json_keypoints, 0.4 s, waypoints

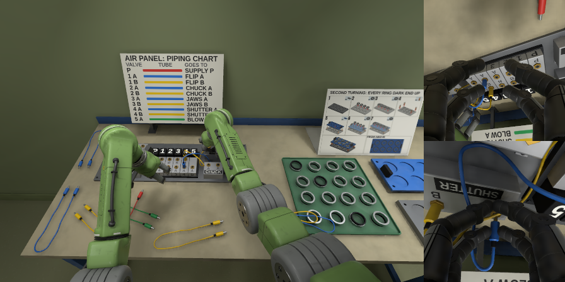R 738 7 73, 42 11 -90, -26 96 0, 0, tips 19 -7 146, 18 5 146, -18 11 146, -18 -12 147. L 535 190 148, 31 -15 -94, 42 91 0, 22, tips 18 19 147, 18 -19 146, -18 -19 146, -18 19 146. Base. Head 0 46. Camera 115 1 744, 70 0 -72, 0 -100 0
{"right": {"points": [687.6, -6.9, 181.2, 740.3, -3.0, 73.1, 735.1, 16.3, 73.1], "thumb": [18.6, -7.4, 146.1], "index": [18.4, 5.5, 145.8], "middle": [-18.4, 11.0, 146.0], "ring": [-18.4, -11.7, 146.6]}, "left": {"points": [498.2, 207.5, 261.2, 544.1, 209.0, 148.4, 526.2, 170.9, 148.5], "thumb": [18.4, 19.2, 146.6], "index": [18.4, -18.9, 146.4], "middle": [-18.4, -19.5, 146.4], "ring": [-18.4, 19.3, 146.2]}, "base": [0.0, 0.0, 0.000], "head": [0.000, 0.798]}

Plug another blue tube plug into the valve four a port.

{"right": {"points": [695.0, -3.1, 185.9, 735.2, -2.7, 72.4, 730.0, 16.6, 72.3], "thumb": [18.6, -4.8, 145.1], "index": [18.4, 1.2, 143.8], "middle": [-18.4, 6.1, 144.6], "ring": [-18.4, -5.9, 144.7]}, "left": {"points": [498.4, 207.5, 261.2, 544.3, 209.2, 148.3, 526.4, 170.9, 148.4], "thumb": [18.4, 19.4, 146.9], "index": [18.4, -19.6, 146.6], "middle": [-18.4, -20.0, 146.7], "ring": [-18.4, 19.2, 146.2]}}
